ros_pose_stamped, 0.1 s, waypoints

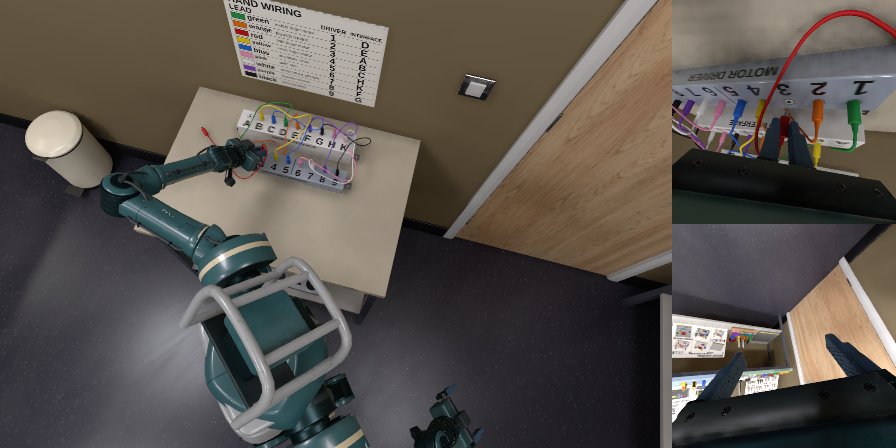R 410 -329 99, 71 0 -71, 0 100 0, 110. L 251 626 87, 66 27 -70, -38 92 0, 12. Base. Camera 95 -113 1344, 19 30 -93, 89 -46 3
right_pose: {position: {x: 0.4098, y: -0.3291, z: 0.0985}, orientation: {x: -0.002, y: 0.924, z: 0.001, w: 0.383}}
right_gripper: {position: 0.1100}
left_pose: {position: {x: 0.2507, y: 0.6256, z: 0.0867}, orientation: {x: -0.180, y: 0.905, z: 0.072, w: 0.378}}
left_gripper: {position: 0.0121}
base: {forward: 0.0000, left: 0.0000, turn_left: 0.000}

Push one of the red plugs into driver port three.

right_pose: {position: {x: 0.4099, y: -0.3292, z: 0.0985}, orientation: {x: -0.002, y: 0.925, z: -0.001, w: 0.380}}
left_pose: {position: {x: 0.2513, y: 0.6267, z: 0.0782}, orientation: {x: -0.181, y: 0.906, z: 0.073, w: 0.377}}
left_gripper: {position: 0.0001}
